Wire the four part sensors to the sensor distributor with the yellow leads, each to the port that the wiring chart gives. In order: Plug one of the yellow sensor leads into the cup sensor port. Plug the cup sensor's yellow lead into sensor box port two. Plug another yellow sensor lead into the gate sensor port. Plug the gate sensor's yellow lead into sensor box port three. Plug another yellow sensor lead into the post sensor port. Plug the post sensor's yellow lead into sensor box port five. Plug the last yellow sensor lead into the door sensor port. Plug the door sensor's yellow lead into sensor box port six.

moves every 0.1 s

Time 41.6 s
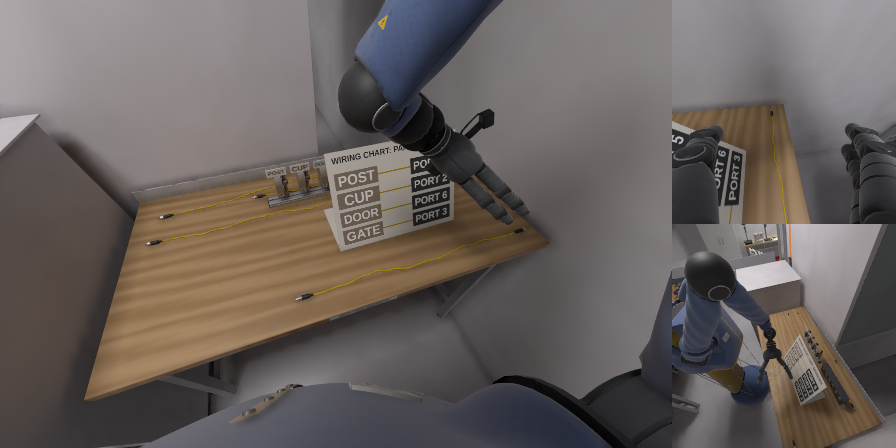C551 R579586347581558510511502401153t500408677i515590678m485590678e565445321 E498550

R499499499
R499497499
R499493499e501496502
R499488498e501491503
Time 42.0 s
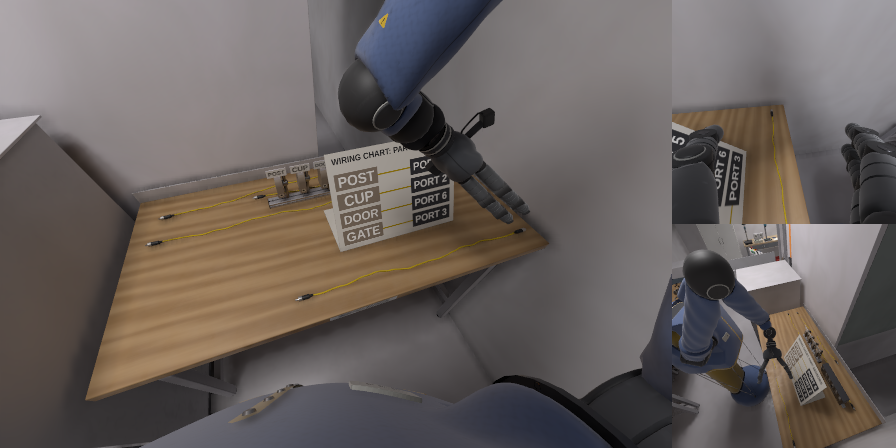C551 R579585347581558510511502401153t500408677i515590678m485590678e565445320 E498550

R498483498e501486503
R498479499e502482501
R499474499e503479499
R499472498e504477497
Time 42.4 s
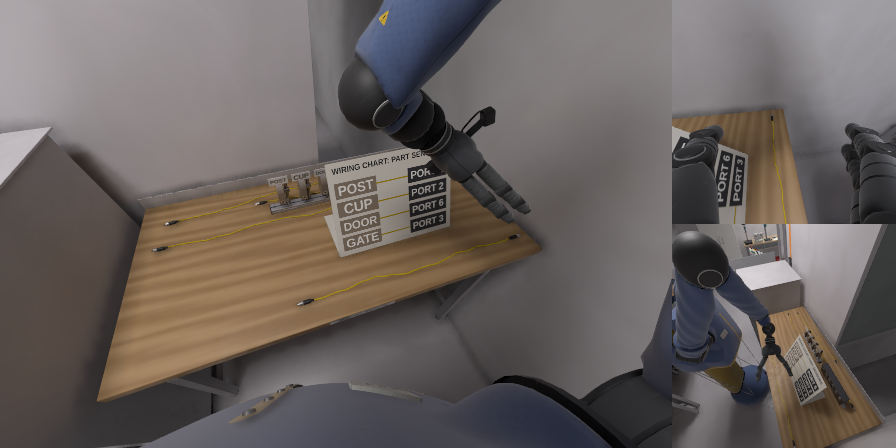C551 R579584347581558510511502401153t500408677i515590678m485590678e565445320 E498550

R499475499e503479499
R499478499e502482502
R499479499e502482503
R499478499e501481502
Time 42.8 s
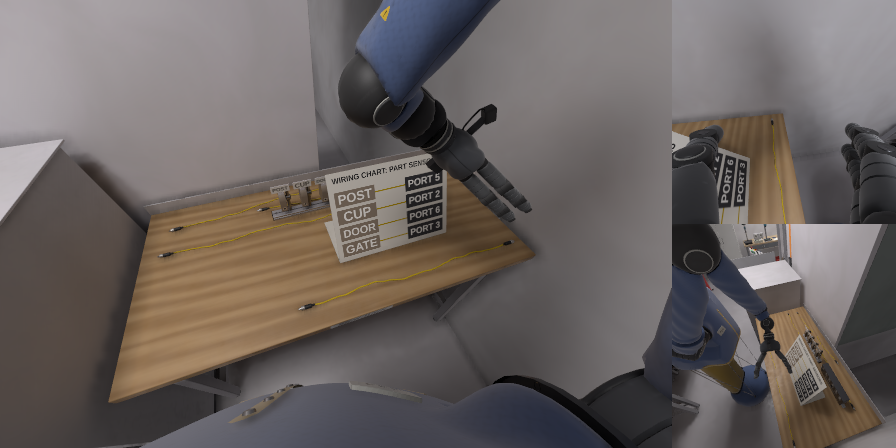C551 R579584347581558510511502401153t500408677i515590678m485590678e566445319 E498550

R499479499e501482503
R498479498e501482503
R498478498e502481502
R499478499e502481503
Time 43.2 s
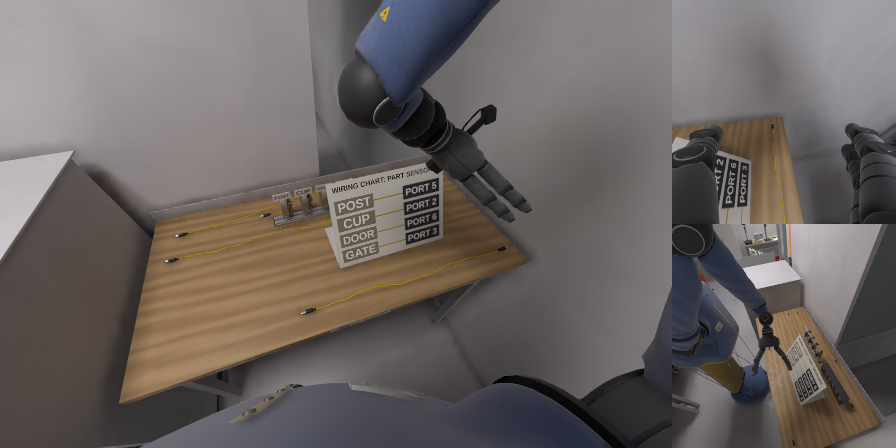C551 R579584347581558510511502401153t500408677i515590678m485590678e566445319 E498550

R499477499e502480502
R499477499e501480502
R499478498e501481503
R498478498e502481503
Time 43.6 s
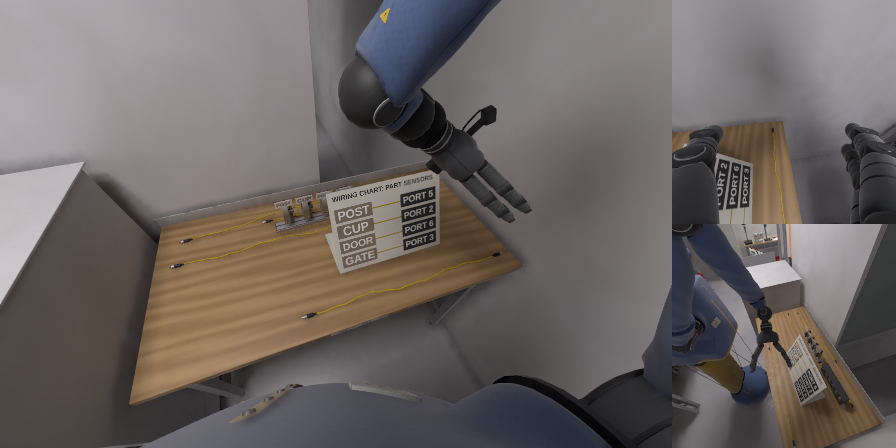C551 R579584346581558510511502401153t500408677i515590678m485590678e566445319 E498550

R498478499e502481502
R499478499e502481502
R499478499e502481502
R499478498e501482503
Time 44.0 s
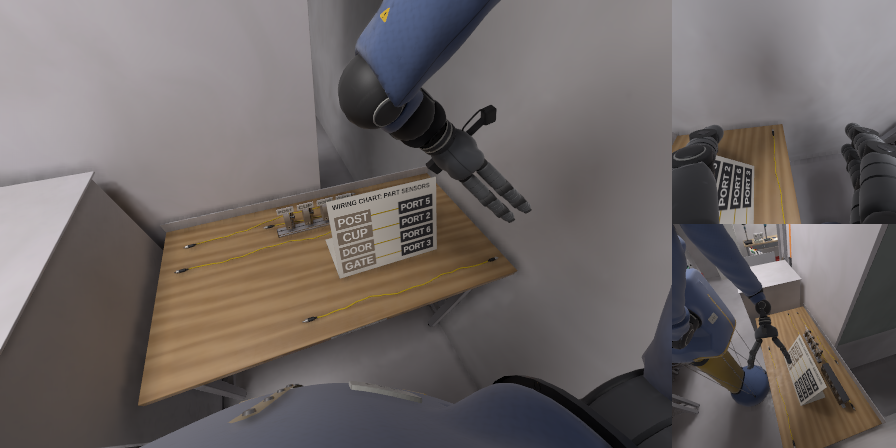C551 R579584347581558510511502401153t500408677i515590678m485590678e566445319 E498550

R499481498e500483506
R498487499e500488507
R498492499e500494505
hold
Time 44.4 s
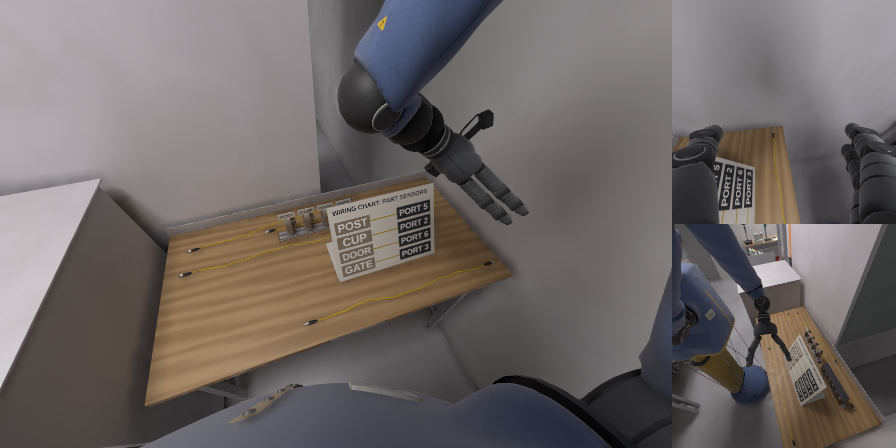C551 R579586347581558510511502401153t500408677i515590678m485590678e565445321 E498550

R499498498
hold
hold
hold
B497507509
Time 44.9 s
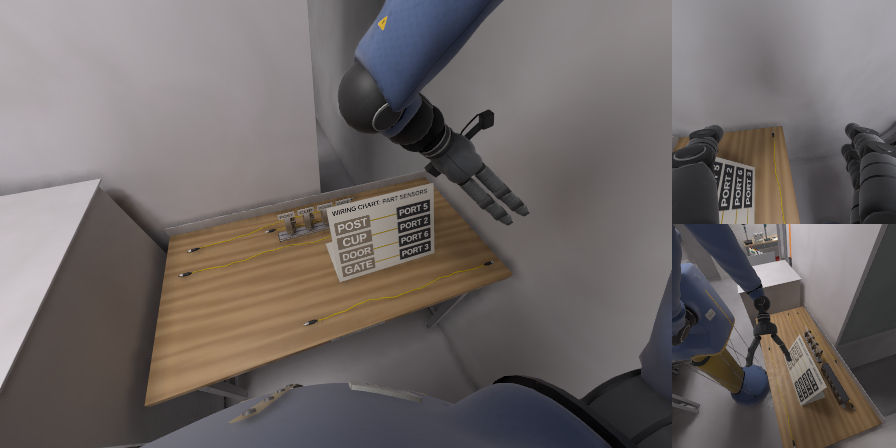C551 R579586347581558510511502401153t500408677i515590678m485590678e565445320 E498550

B490521524
B484533539
B480542550
B478545554
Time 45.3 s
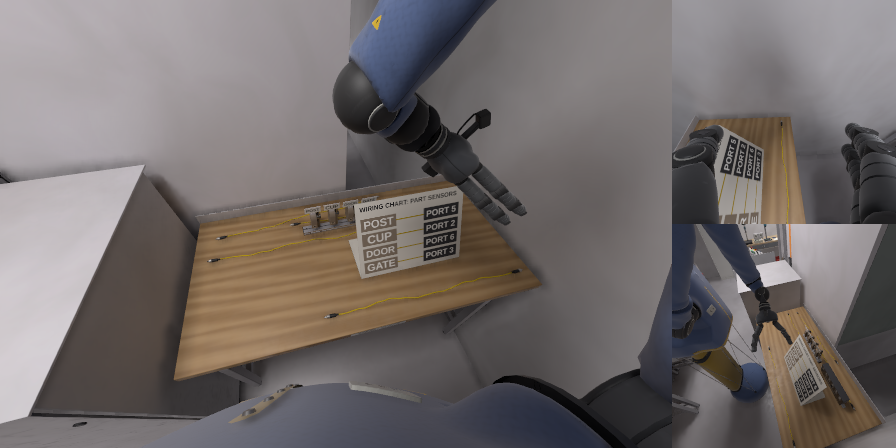C551 R576586346581558510511502401153t500408677i515590678m485590678e561444319 E498550

B479543550
B483534540
B490521525
hold
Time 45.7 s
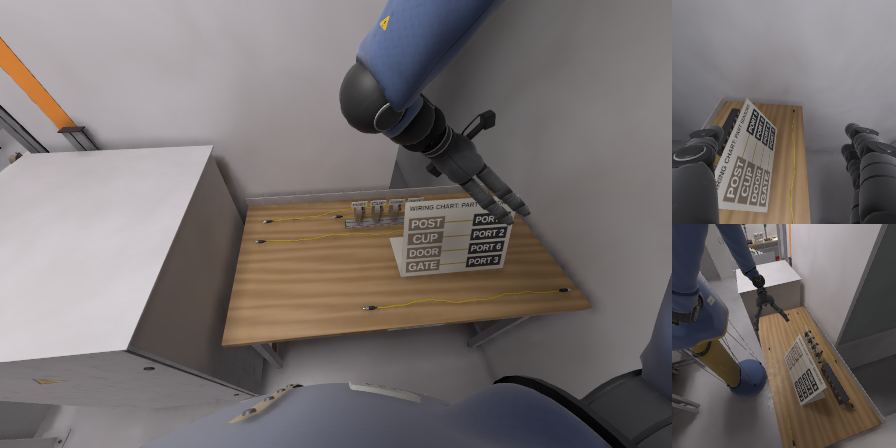C551 R580585347581557510511502401153t500408677i515590678m485590678e569445321 E498550

hold
hold
hold
hold
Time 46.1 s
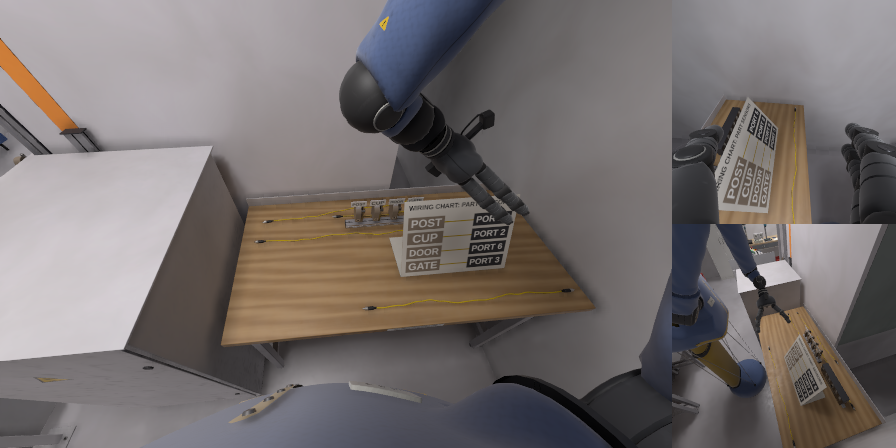C551 R579586347580558510511502401153t500408677i515590678m485590678e564445320 E498550

hold
hold
hold
hold
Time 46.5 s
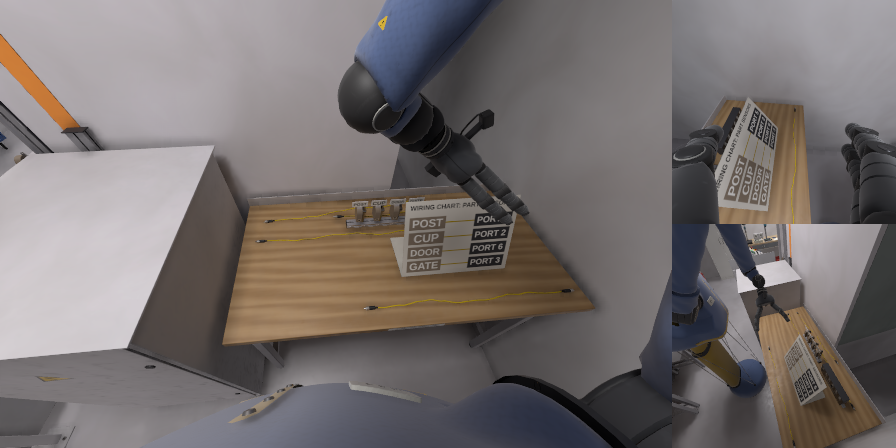C551 R579586347581558510511502401153t500408677i515590678m485590678e566445321 E498550

hold
hold
hold
hold
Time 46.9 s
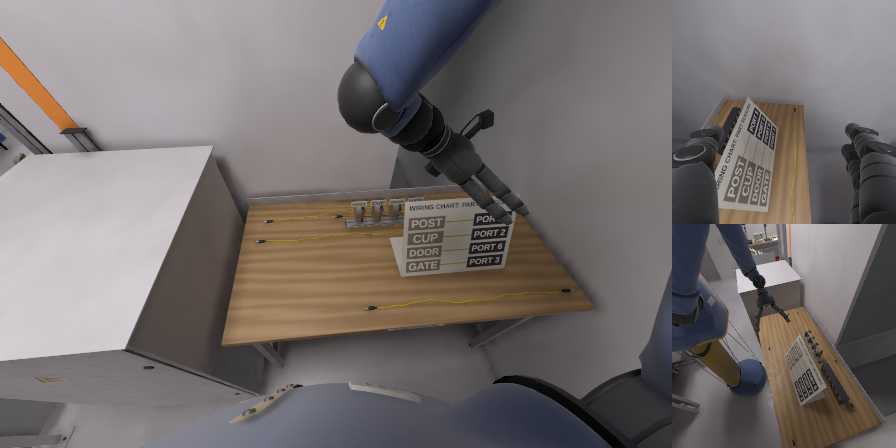C551 R579586346581558510511502401153t500408677i515590678m485590678e565445320 E498550

hold
hold
hold
hold
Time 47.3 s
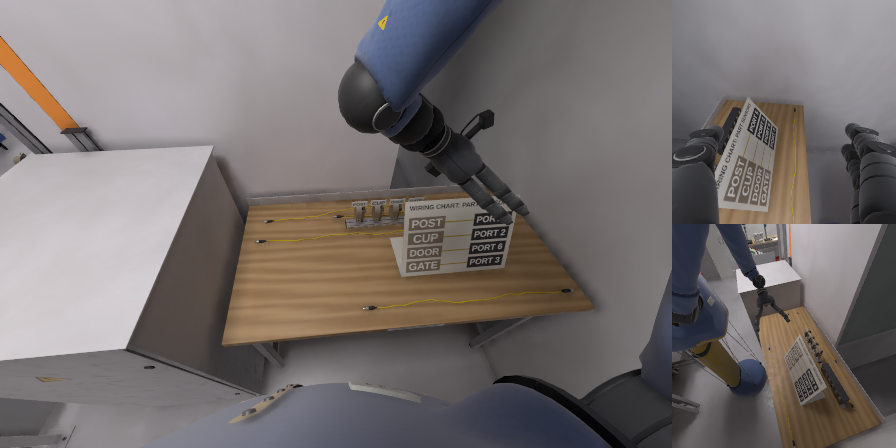C551 R579586347581558510511502401153t500408677i515590678m485590678e565445320 E498550

hold
hold
E494499
E476497
E455494
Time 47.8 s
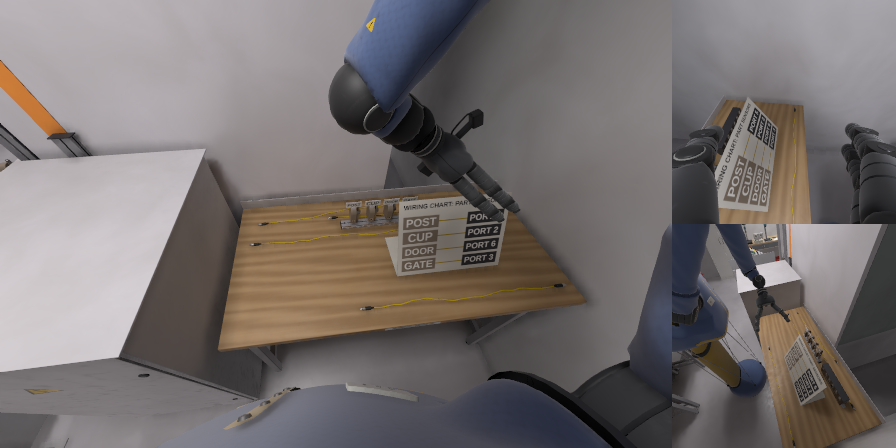C551 R572586351580558515517502401153t500408677i515590678m485590678e560445324 E495549

E447493
E459495
hold
hold
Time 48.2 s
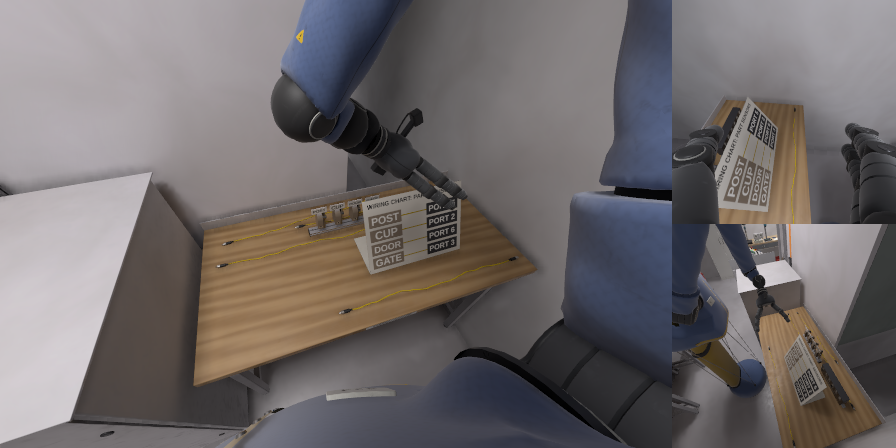C549 R551586361577558528533502406153t500408677i515590678m485590678e543445332 E485548

hold
hold
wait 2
R504504508498500504500t500503500i500497500m500497500e514498499
R508510518496501508500t500512500i500489500m500489500e533500502
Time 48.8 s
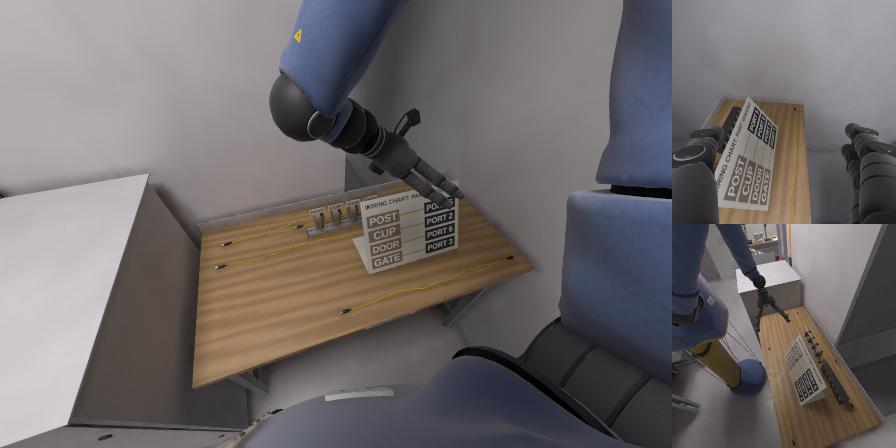C549 R551587363575560527533501406153t500409677i515589678m485589678e545445332 E485548

R511513524495502511500i500488500m500488500e552507510
R513515526495502512500t500510499i500490499m500490499e566517517
R514516528495501512500t500507499i500490499m500490499e574525520
R513517529494501513500t500507500i500489500m500489500e574531518
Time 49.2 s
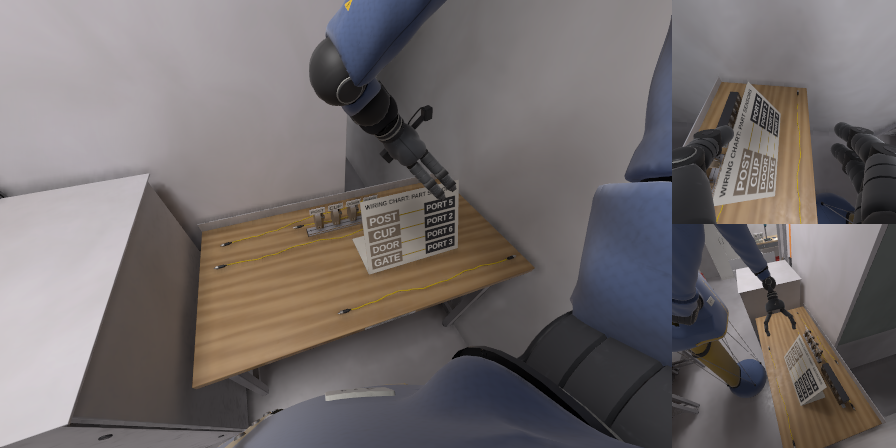C549 R556595375565574519530499405128t500423677i515574678m485574678e570451338 E485548

R512518529494501513500t500506500i500488500m500488500e572534515
R513519531493502514500t500507500i500488500m500488500e570539513
R514522534492502514500t500507500i500488500m500488500e568543512
R516524536492502515500t500508500i500488500m500488500e560544510
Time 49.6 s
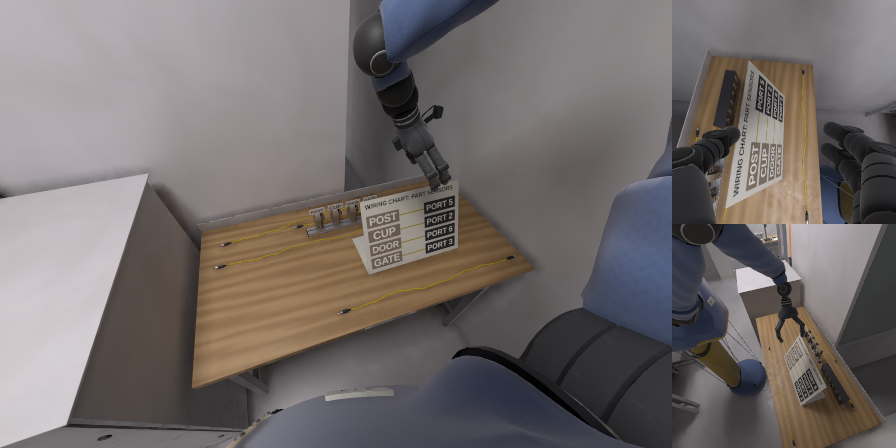C549 R562604389548587507528493404105t500432677i515559678m485559678e599466343 E485548

R516525536491503515500t500508500i500488500m500488500e551543509
R515525535491503514500t500509500i500488495m500488495e540542510
R514526534490503514500t500509500i500488490m500488490e530540511
R513526533489503514500t500510500i500486483m500486483e520538514
